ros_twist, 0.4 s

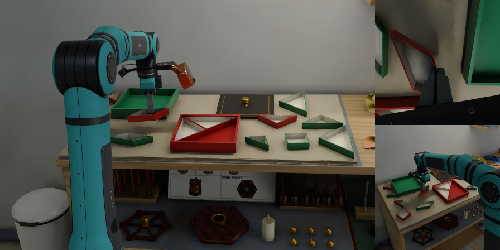R 711 210 880, 0 0 -100, 88 47 0, 2. Camera -607 -612 1556, 80 42 -43, 43 -90 -6

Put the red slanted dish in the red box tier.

twist: {linear: {x: -0.070, y: -0.219, z: 0.006}, angular: {x: 0.01, y: 0.00, z: -0.20}}
gripper: {position: 0.000}
